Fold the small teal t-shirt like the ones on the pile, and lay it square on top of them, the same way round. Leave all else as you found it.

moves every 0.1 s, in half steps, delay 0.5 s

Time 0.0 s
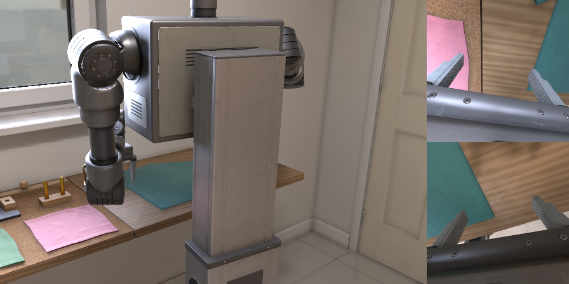C518 R512647671500600500585500552110e569566661 L421654608500600500585500552110e430625535

hold
B500500498
B500500491
B500500482
B500500473
R504500500 B500500464
B500500456
L502500502 B500500449
B500500442
R502500500 B500500436
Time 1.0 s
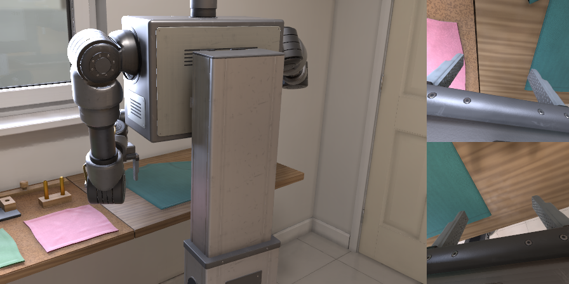C518 R517647670500600500587500549110e573566659 L423654610500600500587500549110e430625537

B500500431
B500500426
B500500422
L502498498 B500500420
B500500419
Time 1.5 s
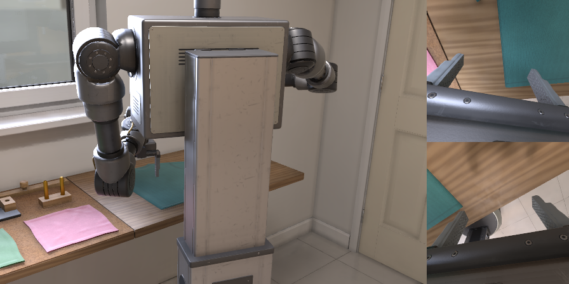C518 R544647664500600500595500532110e595566645 L441654623500600500595500532110e433625549

R500498498 B500500417
L500500500 B500500418
B500500419
B500500421
B500500425
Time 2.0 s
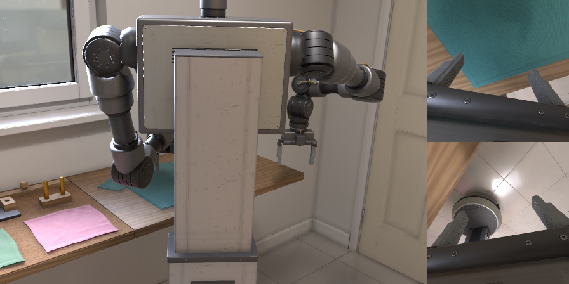C518 R582648646500600500600500504110e624566614 L471654636500600500600500504110e442625566

R498500500 B500500428
B500500434
B500500440
L498500500 B500500447
B500500455
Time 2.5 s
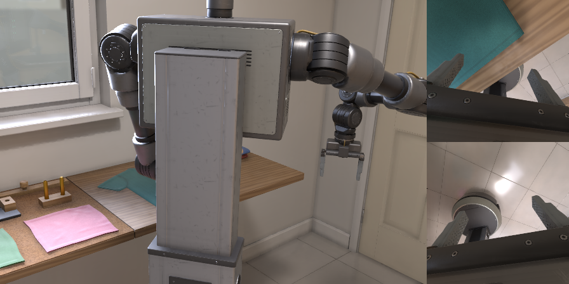C518 R614647616500600500597500474110e645565572 L506654639500600500597500474110e458625582

R498500502 B500500462
B500500471
L498500500 B500500479
R498498502 B500500488
L496500502
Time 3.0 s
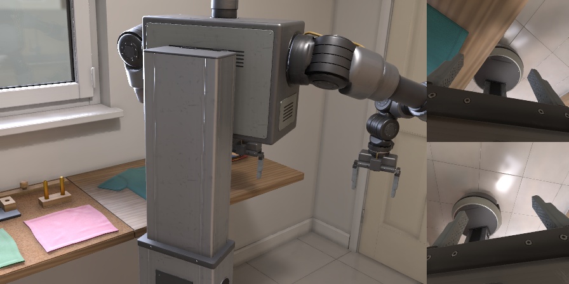C518 R632648587500600500588500453110e652565536 L532654635500600500588500453110e472625590

hold
hold
hold
R500500500
hold
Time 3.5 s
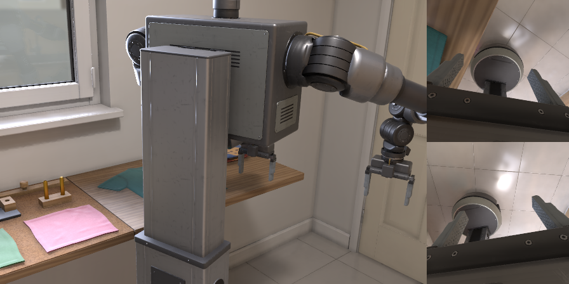C518 R637648576500600500584500445110e652566520 L541654632500600500584500445110e479625592

hold
hold
B505500500
B516500500
B529500499
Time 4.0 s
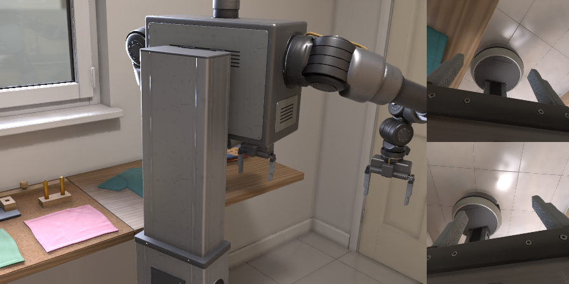C518 R636647576500600500584500446110e652566521 L540654632500600500584500445110e479625592

B540500499
B549500499
B557500499
B562500499
B563500499
B561500499
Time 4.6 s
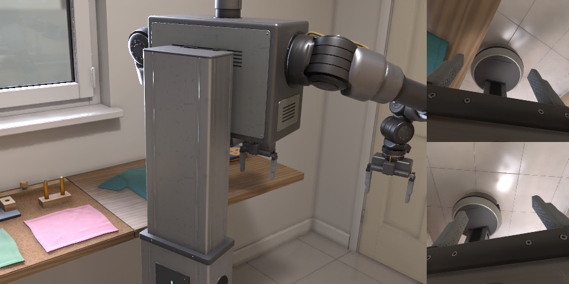C518 R639647581500600501584500445110e656566526 L543653637500600500584500445110e482625598

B558500499
B551500499
B542500499
B529500499
B517500500
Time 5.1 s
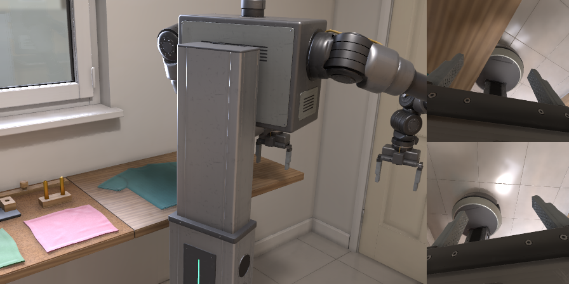C518 R657647607500600500584500445110e672566551 L561654663500600500584500445110e499625623

B505500502
B500500507
B499500514
B500500524
R501502506 B500500532
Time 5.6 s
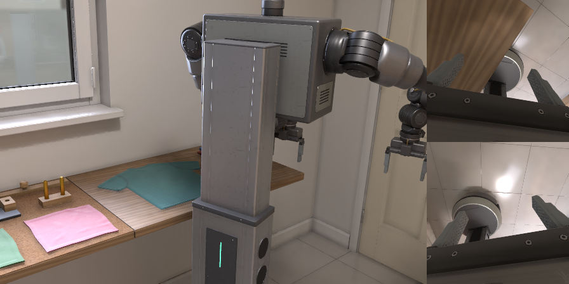C518 R671648628500600500583500445110e686566572 L575654684500600500583500445110e513625644

L498502504 B500500540
B500500547
B500500554
R498498500 B500500559
R498500502 L498500500 B500500564
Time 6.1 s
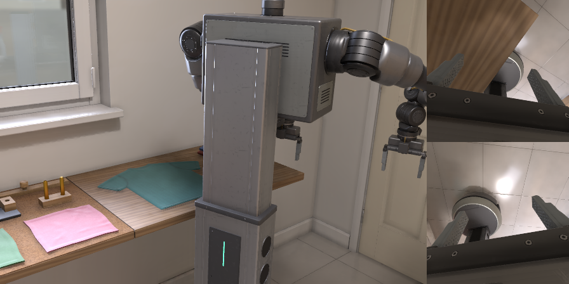C518 R669647633500600500586500448110e687566579 L571654686500600500586500448110e511625645

R498500502 B500500571
B500500574
L498500500 B500500578
B500500580
B499500582
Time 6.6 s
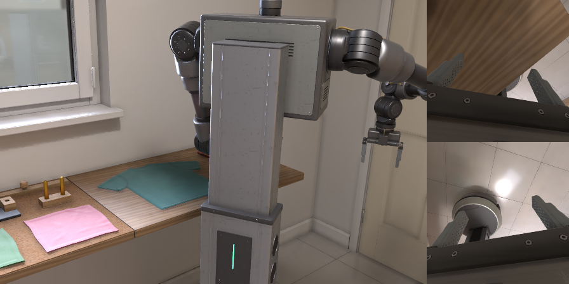C518 R657647657500600500594500465110e684566607 L551654691500600500594500465110e499625639

B500500583
B500500584
R498500500 B500500583
B500500581
B500500579
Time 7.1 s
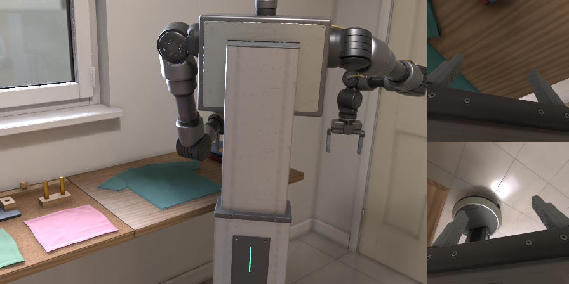C518 R630647689500600500600500492110e670566648 L518654692500600500600500492110e484625627

B500500574
B500500572
B500500566
B500500561
R502498500 B500500555
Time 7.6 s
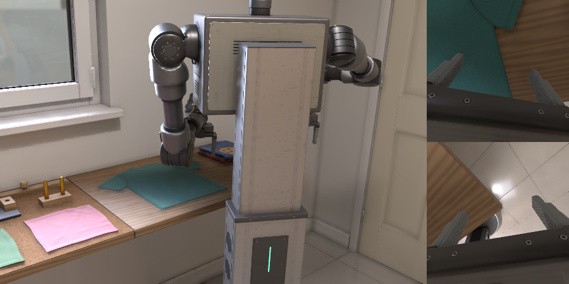C518 R591648713500600500597500524110e642566686 L484654681500600500597500523110e471625609

B500500548
B500500541
R502500500 B500500534
R502500500 B500500525
L502500502 B500500517
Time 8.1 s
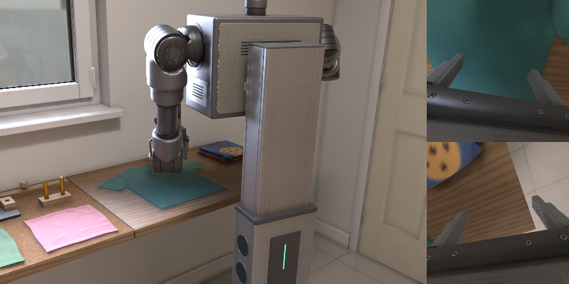C518 R554648723500600500588500548110e610566710 L459654665500600500588500548110e465625591

R504500500 B500500508
hold
hold
hold
hold
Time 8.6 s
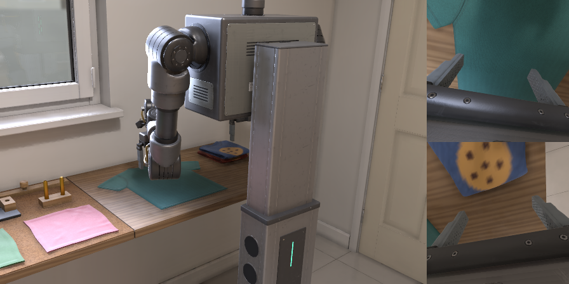C518 R533647724500600500580500560110e591566720 L448654653500600500580500560110e464625581

R498500498 L498500498500498500500
R491498489500496502500e494494503 L492502499500492498500
R484496480500490502496e489484507 L484504498501484494495
R477492470500486502500e483478510 L477504494501478492500
R474492465500486504493e477480509 L473504493501476492492
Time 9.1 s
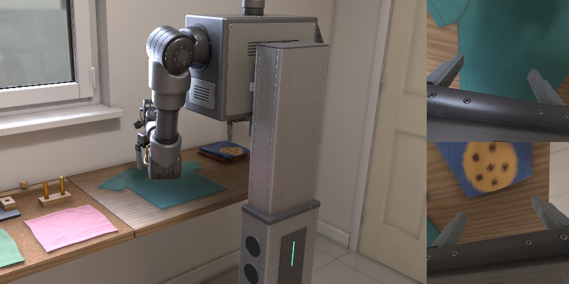C518 R532647724500600500579500561110e589566721 L447654652500600500579500561110e464625581

R469492457500484504500e477480509 L473504491501474492500
R468494449500482504497e473482509 L473504493501474492497
R466494441501480506500e465476510 L473504493501472492500
R463496436501478506496e455476509 L471506495501472492496
R456496430501476506500e443474508 L471508495501470492500
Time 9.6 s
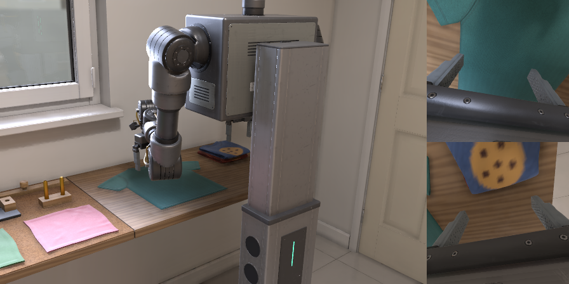C518 R529647721499600500576501565106e587563722 L444655651503600501573497568109e464625581

R452498425499476506496e434488501 L471510495499470492497
R449498421499474506500e435502497 L469508495499468492500
R451502417499474506495e433514491 L469508495501468490496
R451504415501472506500 L471508495503468490500
R446504411501470508496e418514483 L471508495501466490496
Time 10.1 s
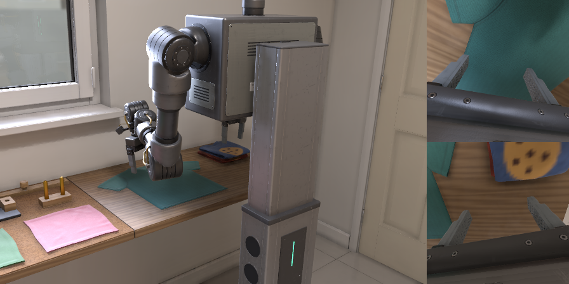C518 R521645708495600501564503576096e579558724 L437656650510599503555492583095e464624582

R444506407501470508500e411514477 L471508495501466490500
R444510407501470508495e412520471 L471506495501466490496
R441514404501468508500e412530463 L473508495501466490500
R439518402501468508495e411534455 L475510493501464490496
R439518404501468508500e414532451 L475510495501466490500
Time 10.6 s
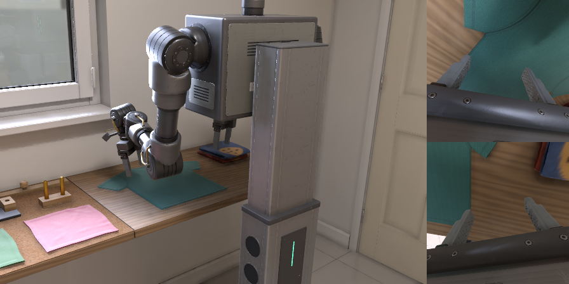C518 R509646688490599499546506589087e562558723 L430658649517598507530487595088e464624584

R440516406501468508495e420528448 L475508495501466490496
R442516408499468508500 L475508497501466490500
R442518414501468508495 L475508495501464490496
R447522415501468508500 L477510494501464490500
R449524417501468508496 L479510494501466490497
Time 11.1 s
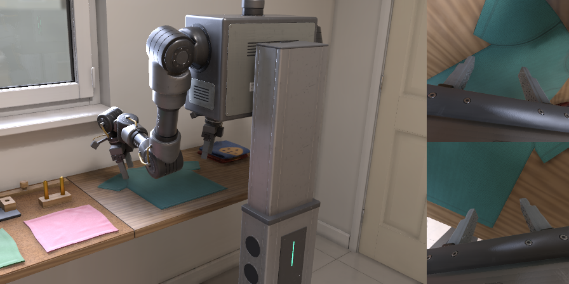C518 R494649665484599496520507598073e540564715 L423660647523596514499485599076e463623586

R453524419499470508500 L479508496501466490500
R456524426501470508496e458520448 L478508498501466490496e491496507
R459526434501472508500e463518452 L480510498501466490500e487496507
R459526440501472508496e469518455 L480512498501468492497
R462526446501474508500e475518458 L482512498501470492500
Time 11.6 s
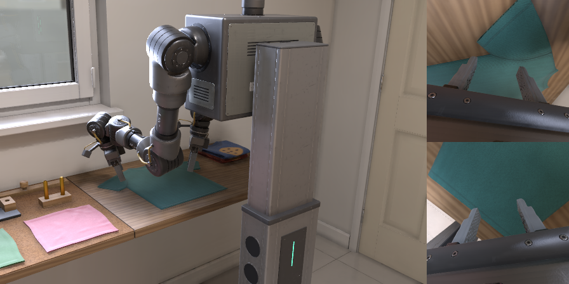C518 R480653643479597492492507599063e522571701 L417662646527594523468486594068e463622588

R464526450501474506497 L484512498501470492496e493492513
R469524457501476506500 L486510498499470490500e489492511
R474524461501478506497 L488510497499470490500e489492511
R476522466499480506500 L488510497501472492500e491492513
R479520472499480506500 L488510497501472492495e492492515
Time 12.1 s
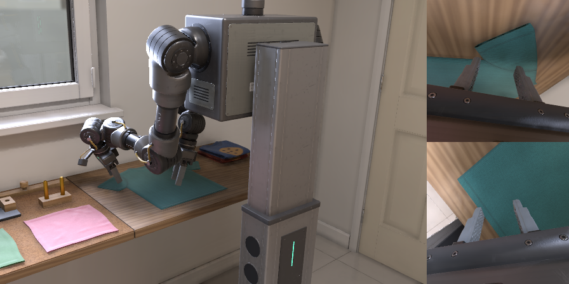C518 R468660625476596486467505594051e512577688 L412665645527591532441489580058e461621591

R484518480501482506500 L488510499501474492500e492490517
R488514485500486504500 L490510499499478494500e492490517
R493508491500492502500 L494506499500486496500e487492511
R496504496500496502503 Le480494504
Le478496500
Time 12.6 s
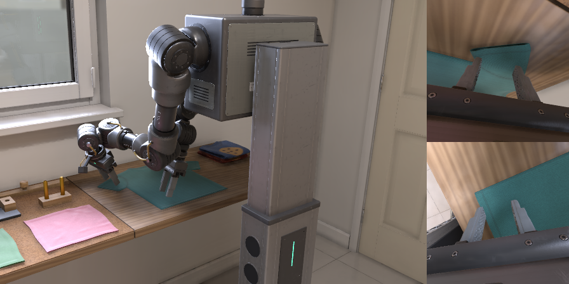C518 R461666614474595482448502585045e507580679 L408668645525589539422494563054e460619594

R500500502500500500496 L500500500500500500497e478494500
R500502498500498500500 L498502500500494498500
R495508494500494502500 L494504499500486496500
R495508492500492502500 L494506499500486496500
R498504496
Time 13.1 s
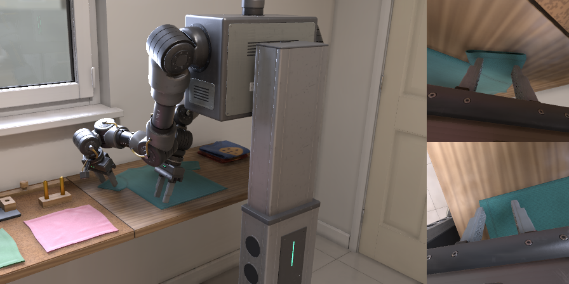C518 R458669611474594479439500579045e505581676 L406670645523587544413498549049e457617597

hold
hold
hold
R500500500
hold
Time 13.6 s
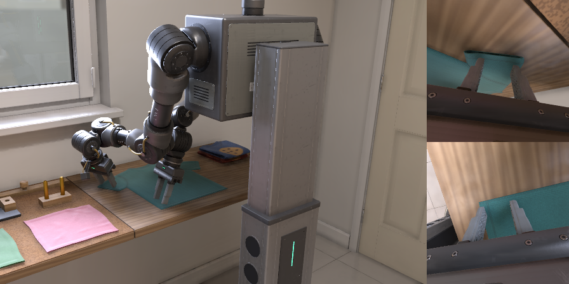C518 R457670610474594478436500577041e505582675 L405670644521587545410499543046e455615600

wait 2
R500502500
R500504498 L500502502
R500504498 L500504504
R500504498 L502506504
R500504500 L502506502
R498504496 L504504504
R497502494 L505502506
R497502492 L505504508
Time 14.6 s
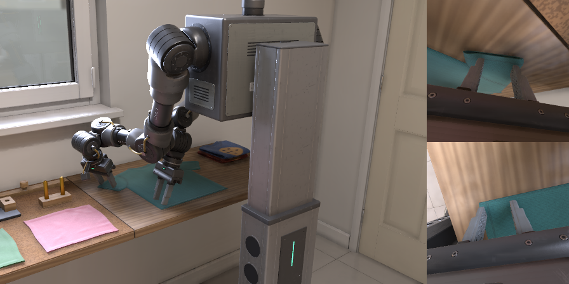C518 R457671610474594478436500577041e505582675 L405671644521587545410500543046e455615600

R497502490 L507504509
R497502486 L507502511
R496502484 L507504511
hold
L509502511
